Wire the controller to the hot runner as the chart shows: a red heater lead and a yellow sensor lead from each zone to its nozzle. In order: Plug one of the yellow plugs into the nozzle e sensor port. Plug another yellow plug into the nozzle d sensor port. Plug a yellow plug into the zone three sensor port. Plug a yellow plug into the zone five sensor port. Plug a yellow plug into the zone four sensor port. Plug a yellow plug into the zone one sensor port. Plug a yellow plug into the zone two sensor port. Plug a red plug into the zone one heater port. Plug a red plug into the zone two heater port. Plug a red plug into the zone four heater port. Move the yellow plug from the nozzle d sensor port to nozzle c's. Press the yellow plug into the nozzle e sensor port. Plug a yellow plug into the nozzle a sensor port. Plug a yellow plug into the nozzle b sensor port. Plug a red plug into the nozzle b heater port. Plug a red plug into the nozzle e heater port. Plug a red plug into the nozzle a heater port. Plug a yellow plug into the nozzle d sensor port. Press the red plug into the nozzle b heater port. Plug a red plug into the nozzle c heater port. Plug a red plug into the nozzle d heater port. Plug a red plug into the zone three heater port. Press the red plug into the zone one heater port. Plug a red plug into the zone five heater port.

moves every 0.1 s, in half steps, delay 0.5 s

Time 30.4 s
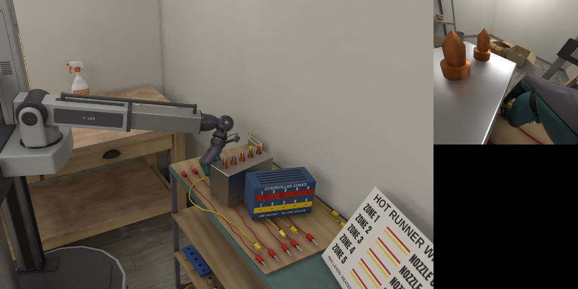C529 R504741617521594474421500438000t512544621i515565623m506533571r492529564l483531556e489692647

hold
R499502502
R498502503
hold
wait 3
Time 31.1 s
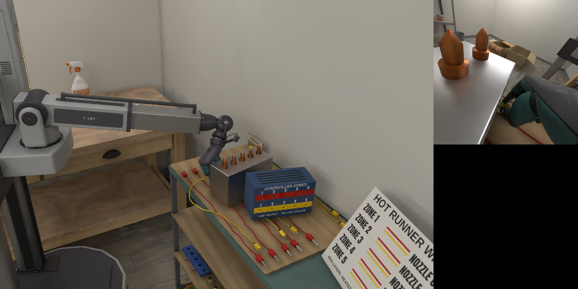C529 R503741618521594474421501438000t513544621i516565623m506533571r492529564l483531556e488692647

hold
R500500500
hold
R500500500
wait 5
Rt506529482i505467487
Rt502509496i501490498r500500499
Rt500499500i500501500r500500499
Rr499500500
R501500498i500501500r499500500
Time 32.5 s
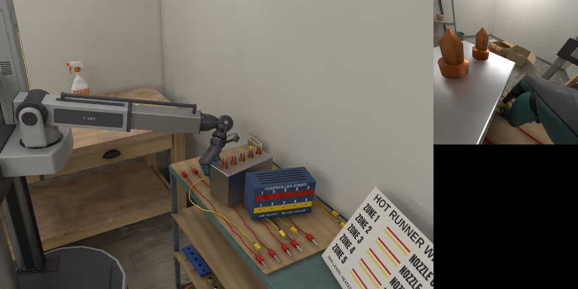C529 R503741618521594474421500438000t514544621i516565623m507533571r492529564l483531556e488692647

Rt500500499r500500499
Rt500498499i500503500r501500500
Rt500490500i499507500m500500503r500500503l500501504
Rt501484500i499508500m500501510r499499506l500500505
Rt501487501i499504500m500501507r499501509l499501510
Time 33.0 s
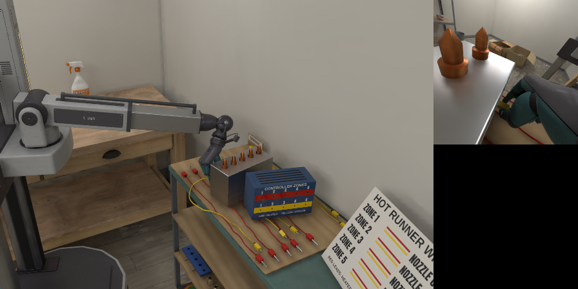C529 R503741618521594474421500438000t514541621i516567623m507533570r492529564l483531556e488692647

Rt501493501i499500500m500503510l499500505
Rt501499501i500498500m500502507l500500506
Ri500497500m500502507r499502504l500501506
Ri500497500m500501503
Ri500497500m500501502l500501502
